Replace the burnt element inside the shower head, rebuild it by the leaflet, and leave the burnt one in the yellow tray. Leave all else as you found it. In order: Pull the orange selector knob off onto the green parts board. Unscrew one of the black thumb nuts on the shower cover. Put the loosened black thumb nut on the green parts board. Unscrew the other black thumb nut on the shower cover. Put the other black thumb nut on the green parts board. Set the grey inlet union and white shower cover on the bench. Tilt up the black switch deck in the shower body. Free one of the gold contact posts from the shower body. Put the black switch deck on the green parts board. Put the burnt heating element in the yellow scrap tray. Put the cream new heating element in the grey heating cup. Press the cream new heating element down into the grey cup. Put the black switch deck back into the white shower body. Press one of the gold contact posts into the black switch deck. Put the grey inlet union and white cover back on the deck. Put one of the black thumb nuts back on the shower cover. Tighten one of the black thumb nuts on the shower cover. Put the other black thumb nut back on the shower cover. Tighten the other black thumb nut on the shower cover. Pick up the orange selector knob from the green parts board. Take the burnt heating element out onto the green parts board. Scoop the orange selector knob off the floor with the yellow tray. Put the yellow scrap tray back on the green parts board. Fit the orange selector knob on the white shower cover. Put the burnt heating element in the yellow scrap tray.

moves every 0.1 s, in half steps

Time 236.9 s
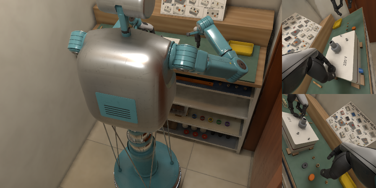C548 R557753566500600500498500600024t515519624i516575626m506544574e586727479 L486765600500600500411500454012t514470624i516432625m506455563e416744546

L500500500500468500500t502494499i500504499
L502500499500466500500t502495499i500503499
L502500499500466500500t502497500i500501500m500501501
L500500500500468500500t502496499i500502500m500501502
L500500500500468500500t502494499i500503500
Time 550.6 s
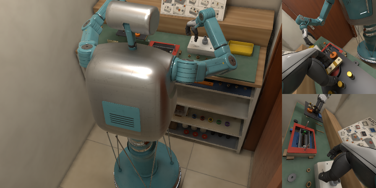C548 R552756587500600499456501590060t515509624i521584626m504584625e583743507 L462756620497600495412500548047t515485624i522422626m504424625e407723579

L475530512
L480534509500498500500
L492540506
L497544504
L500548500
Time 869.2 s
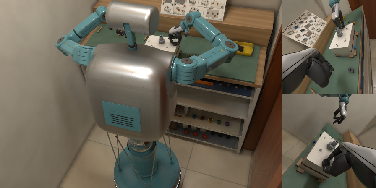C548 R526765585500600500417500556007t513531624i515562625m507544565e584728514 L451756602500600500413500451000t521456580i517452625m507457575e369733561

R499502498500556500500t503507498i501494498m500501499
R502502499500556500500i501493498
R500502500498556501500t503508498m500501498
R499500498499556503500t503508498i501493498
R497500499500556500500t502508498
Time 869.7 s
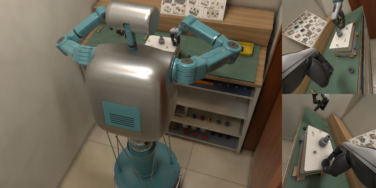C548 R527765585499600500454499589007t513532624i516562625m507545563e587727511 L451757602500600500413500451000t521456580i517452625m507457575e369734561

R497500499500556500500
R496500497500556500500t503508498
R496500497498556501500t505508498
R495500498498556501500e479500525
R496500500500556500500
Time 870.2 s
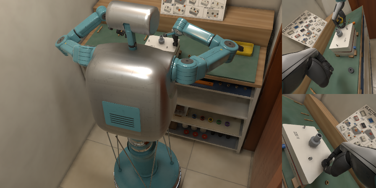C548 R527765585499600500502500600006t511532623i516561625m507545563e584728514 L451757602500600500413500451000t521456580i517452625m507457575e369734561

R496500500500556500500
R496502500498558501500
R496502500498558501500
R494502501499548498500t508508499
R495502503499534498500t506507499
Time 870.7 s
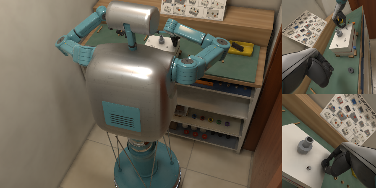C548 R527765585499600501547500588006t512531624i516561624m507545563e577730521 L451756602500600500413500451000t521456580i517452625m507457575e369734561

R495502503499524498500t505508498
R496502502498520501500i501493499e484496514
R496502502498518501500t504510498
R498502501498518501500i501493498
R498502501499514498500
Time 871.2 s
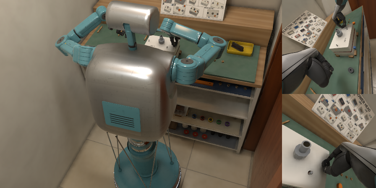C548 R527765585499600501561500579007t511531624i516561625m507545563e573730525 L451756602500600500413500451000t521456580i517452625m507457575e369734561

R499502503499508498500
Rt505511498i501492498
R498502501498500501500
Rt505511497
R498504501498504501500t505512497i501491497
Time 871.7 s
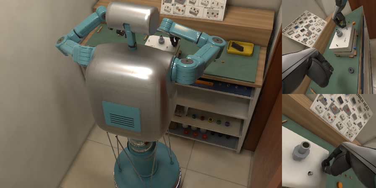C548 R527765585499600501563500578007t511531624i516560625m507545563e572730525 L451756602500600500413500451000t521456580i517452625m507457575e369734561

R496504502498526501500t505514496i502489496e482480517
R496502502498546501500e470462530
R496502502497538499500
Ri501489497
hold
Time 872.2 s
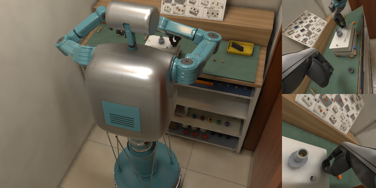C548 R527765585499600500579500561006t509532624i516560625m507545563e567725529 L451756602500600500413500451000t521456580i517452625m507457575e369733560

hold
R497502504500500500500
hold
hold
hold
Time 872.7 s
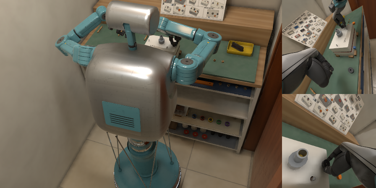C548 R527765585500600501580500561006t509532624i516560625m507545563e567725529 L451756602500600500413500451000t521456580i517452625m507457575e369733560

hold
hold
hold
hold
hold
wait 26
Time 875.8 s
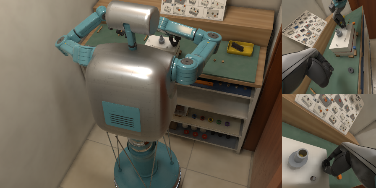C548 R527765585500600501580500561006t510532624i516560625m507545563e567725529 L451756602500600500413500451000t521456580i517452625m507457575e369733560

hold
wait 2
R498500501e502490504
R499498503
R499498503e502482504
R498496501
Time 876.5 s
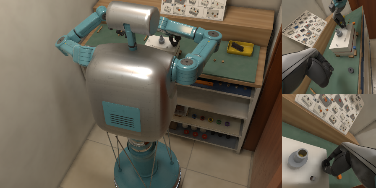C548 R527765585500600501579500561006t510532624i516560625m507545563e568723530 L451756602500600500413500451000t521456580i517452625m507457575e369734561

Re501478502
R498496501
hold
hold
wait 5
Rt503507498i501494498e499488503
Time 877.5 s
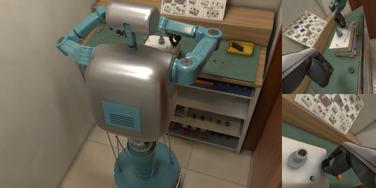C548 R527765585499600501580500561006t511532624i516560625m507545563e568721530 L451756602500600500413500451000t521456580i517452625m507457575e369734561

R496498502t499500500i500499500
Rt500499500i500501500
Rt501498500i500501500
Rt501498500i500502500
Rt501497500i500502500
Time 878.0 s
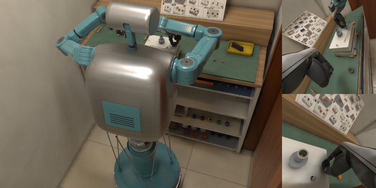C548 R527765585499600501579500561010t510529624i515563626m507545563e568719530 L451756602500600500413500451000t521456580i517452625m507457575e369734561

Rt503492500i500509499m500499504
Rt504488500i500512499m500499506
Rt504491500i500510500
Rm499500506
Rm499500505
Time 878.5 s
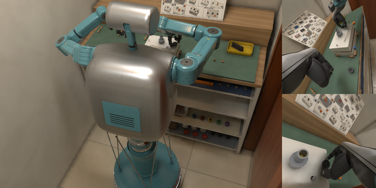C548 R527765585499600500579500561026t514519624i515575625m507544569e568719530 L451756602500600500413500451000t521456580i517452625m507457575e369734561

R500498500m500499505e500488500
R498490501
R498482501e499474503
R498478501
R500476500e501468502
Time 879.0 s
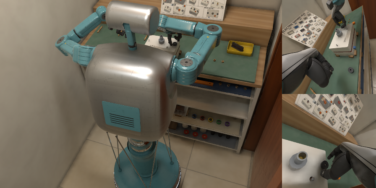C548 R526762585499600501579500561026t514518624i515575626m507543574e568715530 L450757602500600500413500451000t521456580i517452625m507457575e369734560

R500478500
R500484500e500478500
R500494500
hold
hold
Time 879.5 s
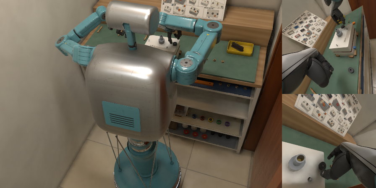C548 R526758585499600500579500561026t514518624i515575626m507543574e568710530 L451757602500600500413500451000t521456580i517452625m507457575e369733560

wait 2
Lt500500508i499492502
Lt498508529i498473504
Lt496532543i498454502
Lt495551535i499452497
Lt496547517i500466495
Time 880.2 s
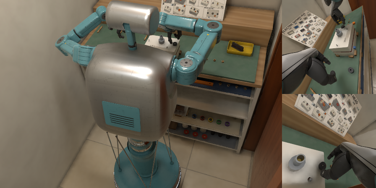C548 R526758585499600500579500561026t514518624i515575626m507543574e568710530 L451757602500600500413500451032t517481622i515411628m507457575e369733560

Lt498531501
hold
hold
R510498493500494500500e515484491 L504506498500496500500t500495501i500503501
R524496486500488500500e532472478 L506514495500490500500t500489501i500508502
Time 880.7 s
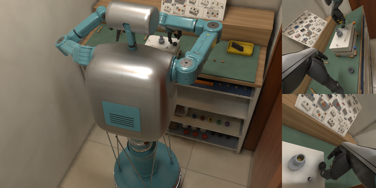C548 R527758585499600500579500562026t514518624i515575626m507543574e569709530 L451757602500600500413500451070t515510624i515395624m507457575e369734560

R538494478500482500500 L511524490500484500500t500486501i500511502
R544494472498476501500 L513528490500480500500t500489500i500512501
R546500472498474501500 L512534488500478500500t500490500i500511500
R549506473500474500500e557496447 L512532488500478500500t499489500i500510500
R548514471500476500500 L512534488500478500500t500488500i500510500
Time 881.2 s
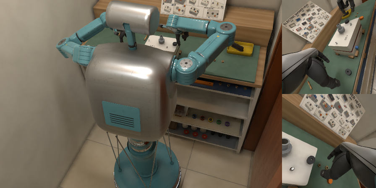C548 R538758578499600500565500576026t514518624i515575626m507543574e583707518 L454764600500600500423500436043t515492625i515412626m507457575e370737559

R547518469500478500500e552516440 L515534489500476500500t500490500i500511500
R545522468500480500500 L515532491501476502500t500498500i500510500
R545522468500480500500 L513532490501478502500t500498500i500504500
R545524470500478500500 L510532493500478500500t500498500i500503500
R544526472500480500500 L508534494500478500500
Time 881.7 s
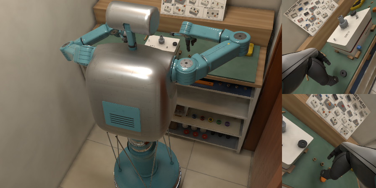C548 R550763570499600500548500587026t514518624i515575626m507543574e595710502 L457773597500600500438500422029t515484625i515423626m507457575e373743559

R541532474500482500500 L506534495500478500500t500499499i500504499
R534538479500484500500 L506534493500478500500t500499500i500501500
R531542481500486500500 L504536494500484500500
R531544481500488500500 L502538495500490500500
R527538483500490500500 L499534498
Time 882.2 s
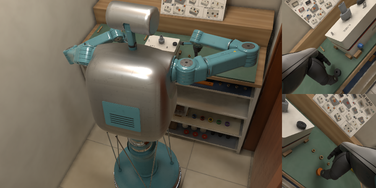C548 R559773565500600500536500593026t514518624i515575626m507543574e601715489 L458782596500600500451500413026t515482625i515425626m507457575e376749557

R521528488500494500500 L499528498
R511516495500496500500
L498506501
hold
hold
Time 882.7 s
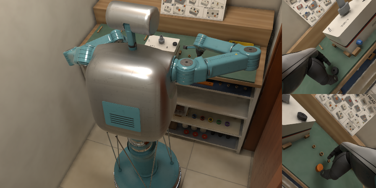C548 R562777563500600500532500595026t514518624i515575626m507543574e602716485 L458786596500600500451500413026t515482625i515425626m507457575e376750556

hold
Rt501499500i500502500m500500501
Rt500493501i501509501m499501511
Rt500482502i503519501m498510532
Rt500474500i505523500m498539547
Rt501477498i505521498m498560539
Rt501486497i503513497m499546521
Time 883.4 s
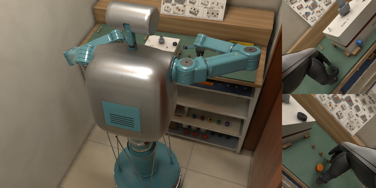C548 R562777563500600500532500595078t515494625i520600626m504575622e602716485 L458786596500600500451500413026t515482625i515425626m507457575e376750556

Rm500528502
Rm500512499
hold
L502502499t500498499i500503499
L503506501t500491498i501510498m500500498
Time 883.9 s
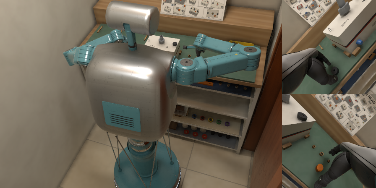C548 R562777563500600500532500595096t515488623i521602625m504606625e602716485 L458786596500600500451500413025t515481625i515425626m507457575e376751556

L503512501t500497500i500503500m500499500
L504516498503500501500t501491499i501508499m500500498
L504516498t500502501i500496501m500500501
L502514499
L500512500i499495501
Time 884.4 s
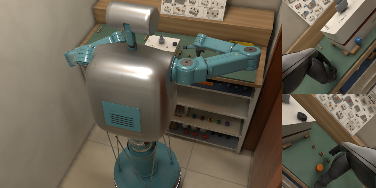C548 R562777563500600500532500595096t515488623i521602625m504606625e602716485 L459789596500600501451501413018t515476624i516430625m507457574e376752555

L500506500
hold
Lt500501500
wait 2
Lt500494500i500506500
hold
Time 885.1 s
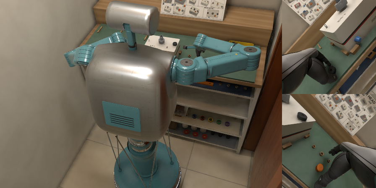C548 R562777563500600500532500595096t515488623i521602625m504606625e602716485 L459790596500600501451501413018t515476625i515430626m507457574e376752555

Li500507500
Lt500495500i500507500
Lt500501500i500504500
Lt500495499i501506498m500500499
Lt501490497i502510496m500500497
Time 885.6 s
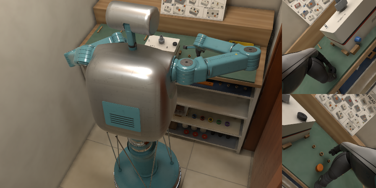C548 R562777563500600500532500595096t515488623i521602625m504606625e602716485 L459790596500600501451501413013t515474625i515435626m507457574e376752555

Lt501485496i502513496
Lm500500497
Lm500500497
Lm500500497
Lm500500497
hold
Lm500500497
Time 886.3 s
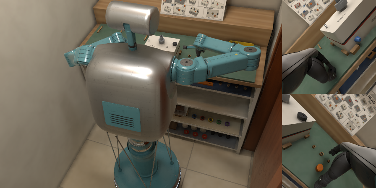C548 R562777563500600500532500595096t515488623i521602625m504606625e602716485 L459790596500600501451501413011t515472624i515435626m507457568e376752555

hold
Lm500500497
hold
Lm500499498
hold
L500496500
L500478500497496499500m500499499
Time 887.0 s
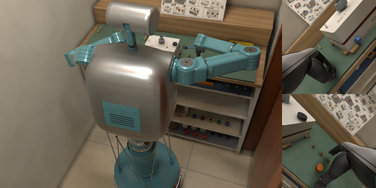C548 R562777563500600500532500595096t515488623i521602625m504606625e602716485 L459790596500600501451501413012t515472624i515435625m507456564e376752555

L500458500497490499500
L504446500497482499500
L507442501500474500500
L507442501500468500500e540492530
L508442503501466502500
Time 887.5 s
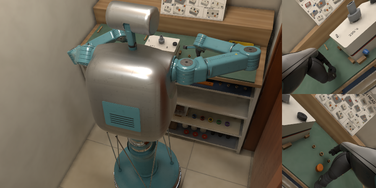C548 R562777563500600500532500595096t515488623i521602625m504606625e602716485 L460777596501600500468500405012t515472624i515435625m507455563e382751560

L511444506501468502500
L519448507500468500500
L525454506498466501500e564480536
L533460504498466501500e561458544
L537464504501468502500e547420553
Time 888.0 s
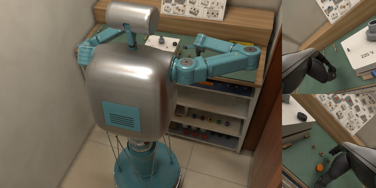C548 R562777563500600500532500595096t515488623i521602625m504606625e602716485 L465764597500600499497499400012t515472624i515435625m507455563e397746570

L536468505501468502500e538394553
R500500500 L536470505500468500500e541388545
L537474504499466498500e548400532
L545480506500466500500e561420522
L548488508500466500500e570436511
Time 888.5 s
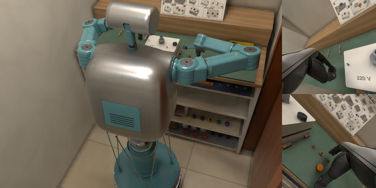C548 R562777563500600500532500595096t515488623i521602625m504606625e602716485 L475757599500600500527500404012t515472624i515435625m507455563e410721580

L550492507500468500500e571448504
L547492506500470500500e566456500
L540500505500474500500e558466497
L531506505500480500500e545476497
L519506502
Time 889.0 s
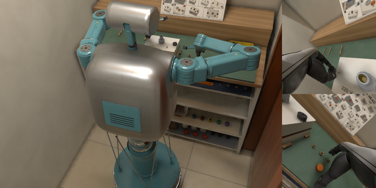C548 R562777563500600500532500595096t515488623i521602625m504606625e602716485 L486757600499600500550500413012t515472624i515435625m507455563e426710580

L506502499499496498500
hold
L498500501
hold
hold
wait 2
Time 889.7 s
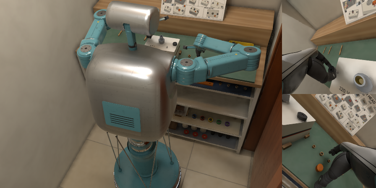C548 R562777563500600500532500595096t515488623i521602625m504606625e602716485 L487757600500600499552499414012t515472624i515435625m507455563e427710580

L500502500e502488499
L500506500503500501500
L500508500e499486498
L500510500
L501508502e500486500
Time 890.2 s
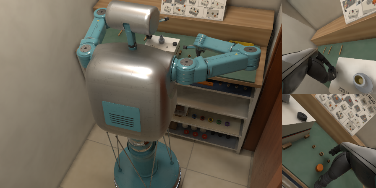C548 R562777563500600500532500595096t515488623i521602625m504606625e602716485 L486758601500600500552501414012t515472624i515435625m507455563e427708580

L501510502
L501508502e500488500
L500508500
L500506500e499486498
L500506500
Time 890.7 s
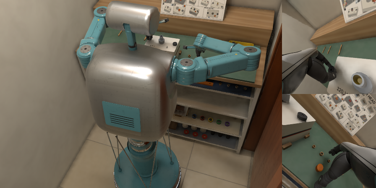C548 R562777563500600500532500595096t515488623i521602625m504606625e602716485 L486761601500600500552500414012t515472624i515435625m507455563e427705580

hold
hold
hold
hold
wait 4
Le500488500
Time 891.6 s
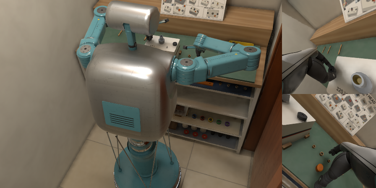C548 R562777563500600500532500595096t515488623i521602625m504606625e602716485 L486761601500600500552500414012t515472624i515435625m507455563e427705579

L500502500
L502504499e501484497
L502504499500502500500
L500502500e501482497
L500506500
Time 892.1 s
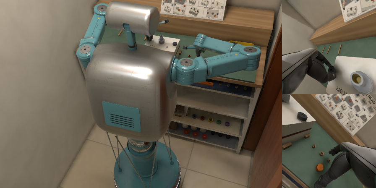C548 R562777563500600500532500595096t515488623i521602625m504606625e602716485 L487762601500600501551501414012t515472624i515435625m507455563e428701579

L500504500e501484497
L499504498
L499504498
L502508499
L503506501
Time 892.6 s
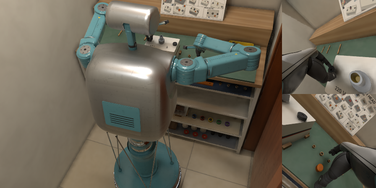C548 R562777563500600500532500595096t515488623i521602625m504606625e602716485 L487763601500600500551501414012t515472624i515435626m507455563e429700579

L502504499
L502502499
L500504500
L500500500
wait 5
L500500500500532500500
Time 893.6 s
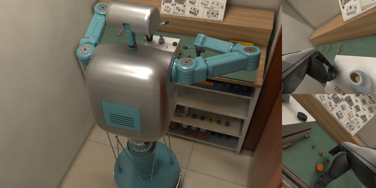C548 R562777563500600500532500595096t515488623i521602625m504606625e602716485 L487763601500600500551501414012t515472624i515435626m507455563e429700579

L500502500500566500500
L500502500499582498500t503488497i502513496
L500502500499582498500e426490502
L502502499500582500500
L502502499500582500500
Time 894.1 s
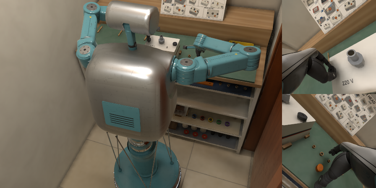C548 R562777563500600500532500595096t515488623i521602625m504606625e602716485 L487763601500600501487501401012t516472624i515435625m507455563e412698580

L502502499500582500500
L502502499500582500500e437502492
L501504497500584500500t500487497
L501504497497582499500
L501502497497580499500
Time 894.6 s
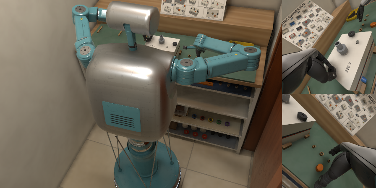C548 R562777563500600500532500595096t515488623i521602625m504606625e602717485 L487764600500600501424500435012t516472624i515435625m507455563e397699578

L502502499500576500500
L503502501500576500500
L500502500498576501500
L500502500498578501500
L502504499500580500500e533540509
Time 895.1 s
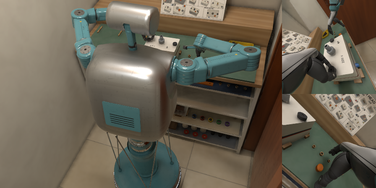C548 R562777563500600500532500595096t515488623i521602625m504606625e602717485 L487764600500600501400500498012t516472624i515436625m507455563e396706578

L502502499500582500500
L502502499500584500500
L502504499498584501500
L502504499498584501500e584512509
L502504499501564502500
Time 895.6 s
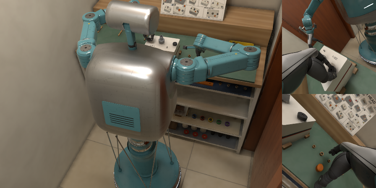C548 R562777563500600500532500595096t515488623i521602625m504606625e602716485 L487764600501600500424501565012t517472624i515436625m507455563e412712581

L502504499501532502500t498487497
hold
hold
hold
L500500500500500500500
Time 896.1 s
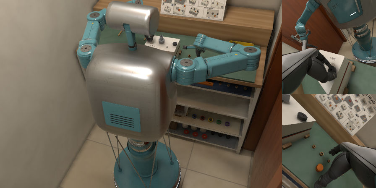C548 R562777563500600500532500595096t515488623i521602625m504606625e602716485 L487764600501600500434501575012t516473625i515436625m507455563e416713581

hold
hold
hold
L500500500
hold
hold
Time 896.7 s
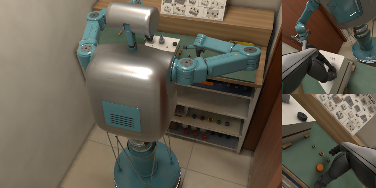C548 R562777563500600500532500595096t515488623i521602625m504606625e602716485 L487763600501600500434501575012t516472625i515436625m507455563e416713581

hold
Lt499488496i502511497
Lt500495499i501505499
Lt500501500i500499500
Lt500501500
Lt500502500i500498500
Lt500502500i500498500
Lt500504500i500496500
Lt500505500i500494500m500501505
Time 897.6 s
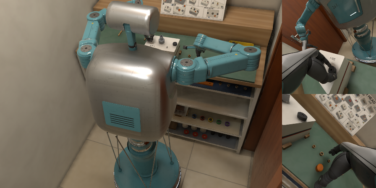C548 R562777563500600500532500595096t515488623i521602625m504606625e602716485 L487763600501600500434501575017t516476625i515432625m507455563e416713581

Lt499504500m500501506
Lm499500506
Lm499500506
L500502500501472502500m499501505
L499504503501432502500m500501504
